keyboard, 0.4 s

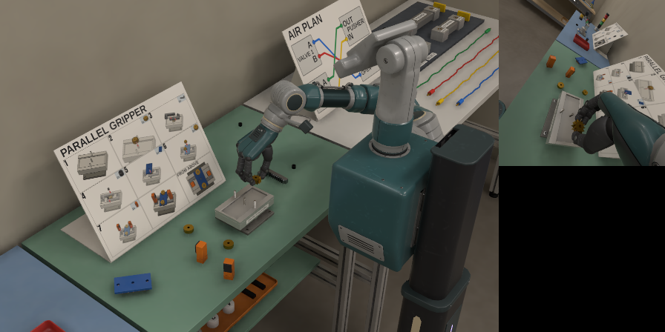R 12 1057 1414, -1 100 0, -83 -1 -56, 18, tips 15 28 124, 24 62 126, 6 62 125, -10 42 56, -22 41 51. Base. Camera 1162, 0 59 81, 100 0 0

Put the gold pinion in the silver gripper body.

> a26 f19 s28 q1 x15
